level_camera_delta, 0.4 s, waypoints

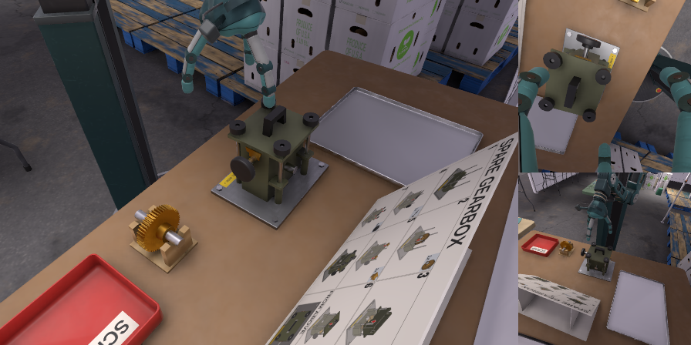R -38 317 545, 0 100 0, -69 0 73, 146, tips 0 -81 153, 70 41 153, -70 41 153. Base. Camera 571, 1 70 71, 100 -1 0

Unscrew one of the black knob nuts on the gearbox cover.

R500521497500503500469t500514500i484491500m516491500 B500500500
